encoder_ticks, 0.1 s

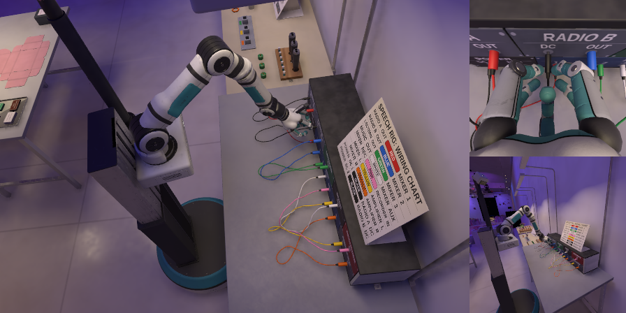R joints -14 52 107 -137 23 -58, 695 90 979, 65 -12 -75, -70 -47 -53, 29, tips 0 -25 147, 23 -8 147, 13 18 146, 12 -17 93, -21 -7 147. Torso joints 876. Base. Camera 301 -763 2225, 3 54 -84, 96 -24 -13
1888,2636,3265,488,2315,1391,29,0,-25,147,23,-8,147,13,18,146,12,-17,93,-21,-7,147,876,0,0,2048

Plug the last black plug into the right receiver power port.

1886,2638,3268,484,2325,1398,29,0,-25,147,23,-8,147,13,18,146,12,-17,93,-21,-7,146,876,0,0,2048
